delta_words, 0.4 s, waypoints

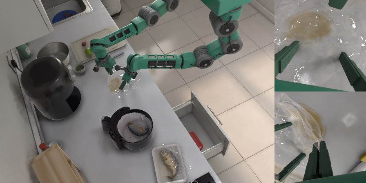R -325 1317 1062, 12 99 -5, -92 13 37, 2. L -245 1353 1029, -40 90 16, 37 0 93, 101. Base. Camera 2280, -10 82 57, 99 12 0

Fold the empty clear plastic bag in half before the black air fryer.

R right 20 up 30 near 9 tipnear 3 tipright 7 close 1 L right 2 down 3 tipaway 0 open 1 B500500500
